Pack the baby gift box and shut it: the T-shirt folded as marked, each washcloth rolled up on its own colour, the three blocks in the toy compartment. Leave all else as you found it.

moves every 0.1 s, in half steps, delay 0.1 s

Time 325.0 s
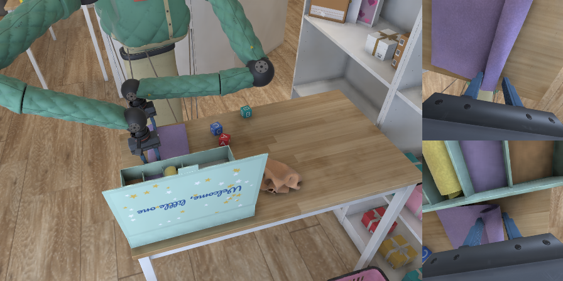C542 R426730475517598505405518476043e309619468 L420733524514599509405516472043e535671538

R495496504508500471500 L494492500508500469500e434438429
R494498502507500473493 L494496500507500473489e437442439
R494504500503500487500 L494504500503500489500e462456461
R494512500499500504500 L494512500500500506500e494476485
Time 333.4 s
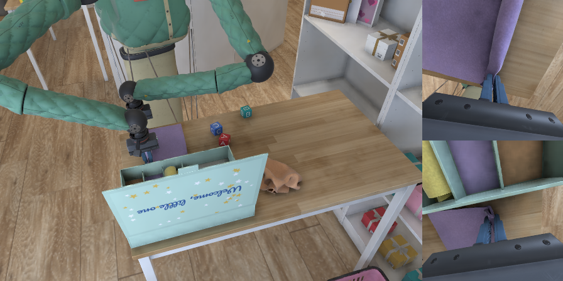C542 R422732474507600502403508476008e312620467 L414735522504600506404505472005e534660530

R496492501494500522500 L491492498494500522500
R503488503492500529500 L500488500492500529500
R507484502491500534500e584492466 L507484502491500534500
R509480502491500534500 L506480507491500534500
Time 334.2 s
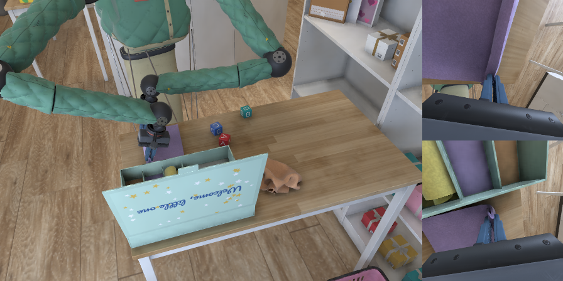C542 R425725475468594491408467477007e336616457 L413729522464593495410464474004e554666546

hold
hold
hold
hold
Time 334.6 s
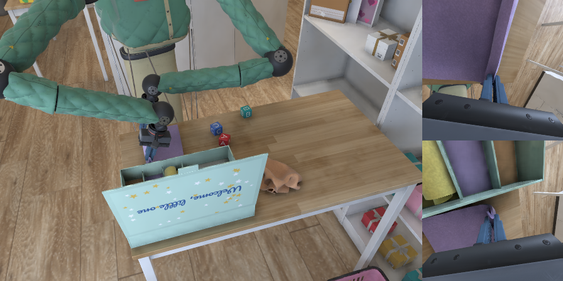C542 R424724474466594491409465478007e338616456 L413729522463593494411463474004e556666548

R505498503 L505498505
R505498503501500502500
L503498503
R501498502 L501498502
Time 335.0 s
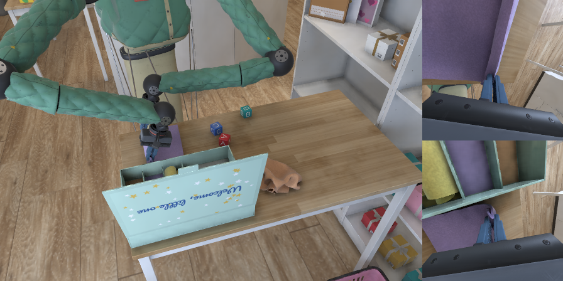C542 R425725475466594491409465477007e339616456 L414729522463593494411463474004e556666549

hold
hold
hold
hold
hold
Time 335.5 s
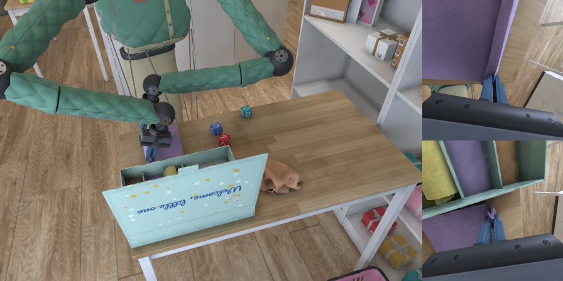C542 R425725475466594491409465477007e339616456 L414729522463593494411463474004e556666548

hold
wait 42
R512496505495500512500 L510496507497500513500
R521494509492500525500 L522496511492500525500
R526494511492498529500 L529498513492500529500
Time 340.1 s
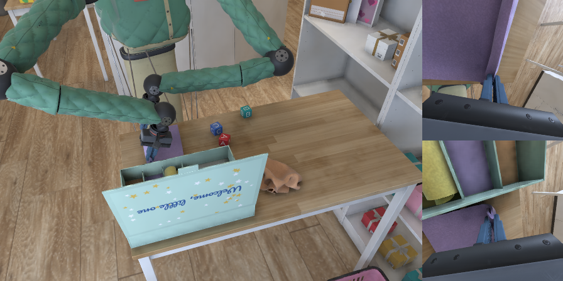C542 R426725475463592490410462478007e343617455 L414729522460591493412460474004e559666551

R522496511492500529500e593508491 L528500511492500529500e557508571
R519500509491500527500 L524502510492500529500e552504566
R517502508493500527500 L519504509493500527500
R512506507493500527500 L515506508492500525500
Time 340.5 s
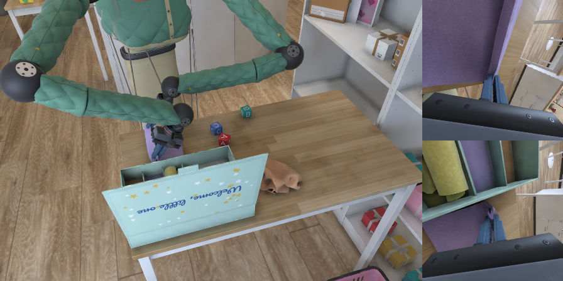C542 R431724477444582485421442481007e361618453 L420729524442580488423441477004e571669566

R511506503494500522500 L512508505492500523500
R505508503496500514500 L507508502494500516500
R498508501498500507500 L501508502498500509500
R492508500 L494508502
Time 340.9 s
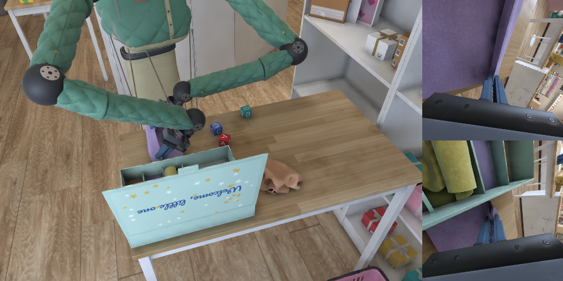C542 R434726477432571482431430483007e373622453 L422731524430570485433428480004e577671577

R489506499 L492510500
R484506496499500502500 L492508500
R482506497 L490506501499500502500
R489504499
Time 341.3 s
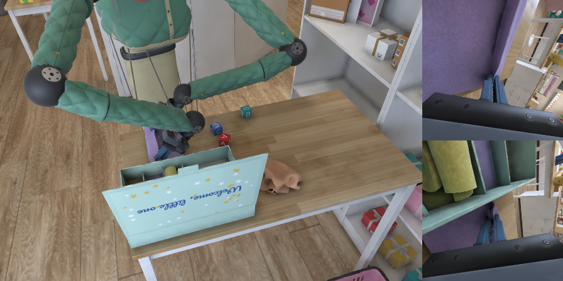C542 R432728477431570481432429484007e373623453 L422733524429569485434428480004e576673578

L496500501
hold
hold
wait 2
R496498501
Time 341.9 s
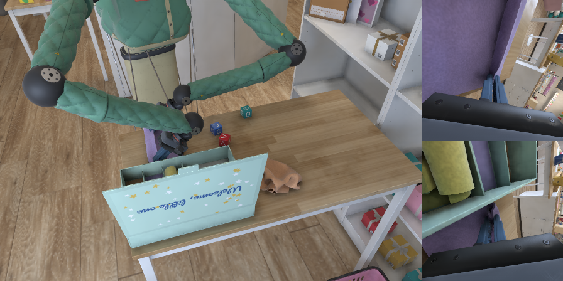C542 R431729477431570481432428484007e373623454 L421734524428568484435427480004e575673578

R494498500
hold
hold
hold
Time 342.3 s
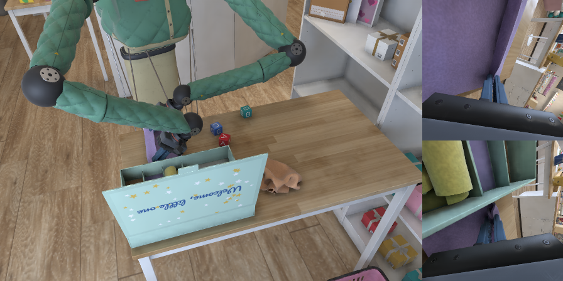C542 R431729476431570481432428484007e372623454 L421734524428568484435427480004e575673578

R501498502 L501500504
R503498503 L503502503
R505500503 L504502505
R505500503 L504500505500500500514
L501498504500500500506
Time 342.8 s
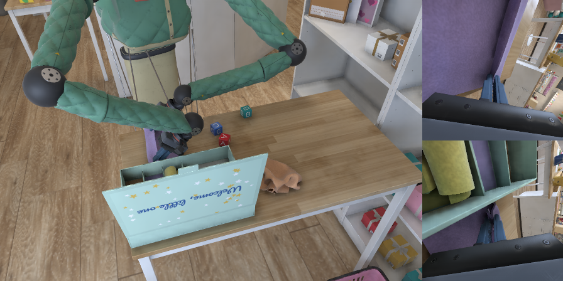C542 R431729476431570481432428484007e373623454 L421734524428568484435427481004e576673579

L496496501500500500516
L496494499
L498492501
L505494505501500496500
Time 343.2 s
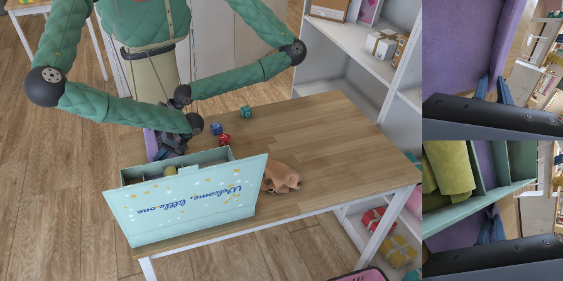C542 R432729477431570481432428484007e373623454 L421733524428568484435427481020e576673579

L515496508502500493500
L517496510502500493500e511472487
L515494508502500493500e510474485
L512494505502500491500e506480486
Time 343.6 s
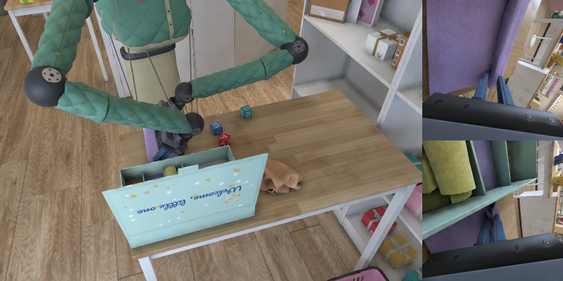C542 R432729477431570481432428484007e373623454 L424733525431571485432430480020e577671578

L508496506503502489500e501486483
L503490503505502482500e490482463
L501486502508500471500e479476439
L500478500509500466500e471468425
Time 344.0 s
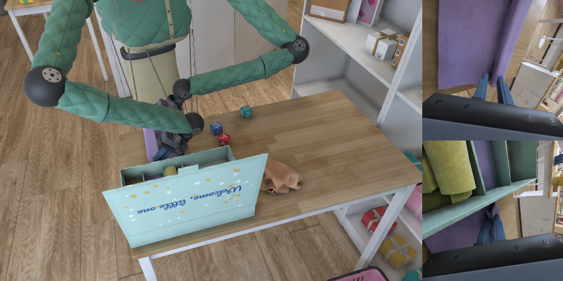C542 R432729477431570481432428484007e373623454 L426731525440579488424438478020e577668575

L499476502511500464500e465466420
L499478502511500464500e459466420
L498482501509500464500e455466419
L496488499509500466500
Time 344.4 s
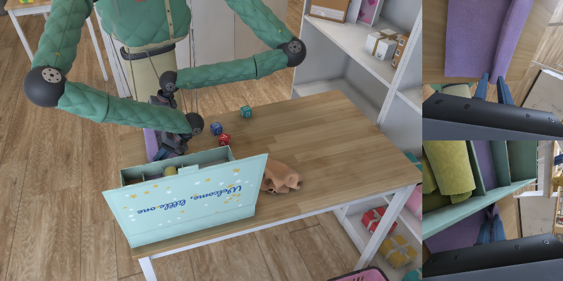C542 R432729476431570481432428484007e373623454 L427727526462592494411462474020e570662559

L491494498510500468505
L484496496508500469500
L476500496508500469500
L470500496510500468500
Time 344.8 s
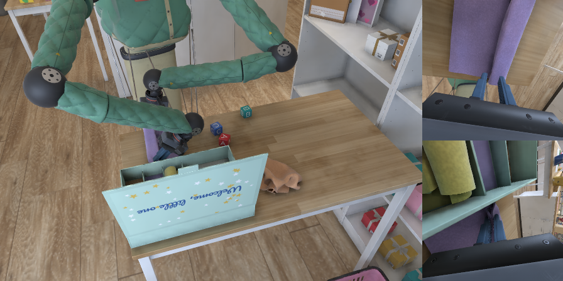C542 R432729476431570481432428484007e373623454 L425726525484599500405485472025e557658544

L467500495510500470506e415484434
L462500492508500471500
L464500491506500471500
L476500496503502482500
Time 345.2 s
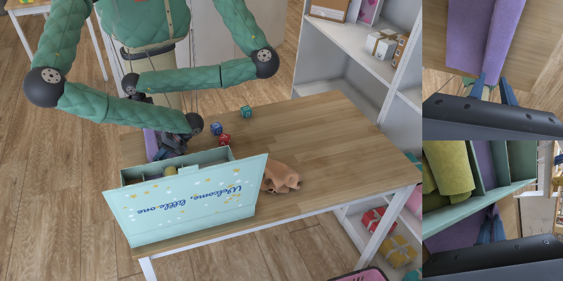C542 R431729476431570481432428484007e373623454 L417727523507600507404508472031e538655529

hold
L503498503500500500500
hold
hold
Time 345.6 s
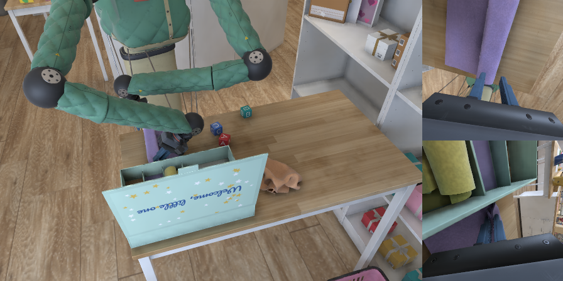C542 R432729477431570481432428484007e374623454 L416727522512599508405514472031e531655525

L501512502501500498500
L504524501501500496503
R501498502 L504528501501500496500
R503498503 L505524503501500496500
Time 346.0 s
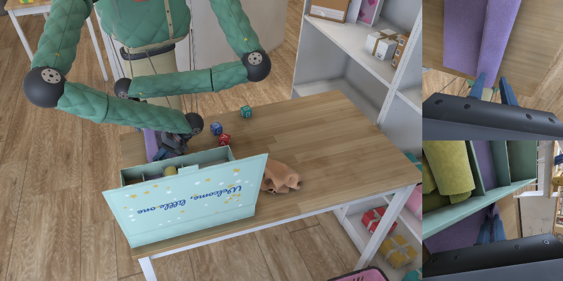C542 R431729476431570481432428484007e373623454 L416731522514599509405516472031e530656526

L503520503
R503498503500500500504 L502516501
R501496502 L501512502e501502502
R501494502500500500511 L501512502
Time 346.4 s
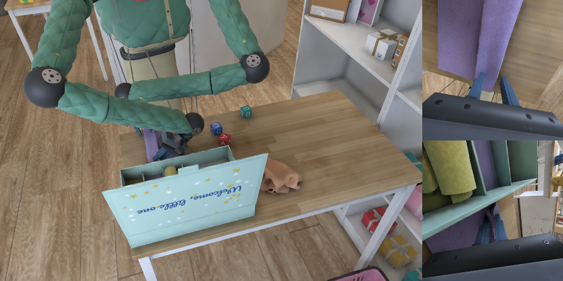C542 R432729477431570481432428484013e374623454 L416736522516598509406518472034e529658526

R499492502
hold
R510494506499500496500
R521494509500500494500
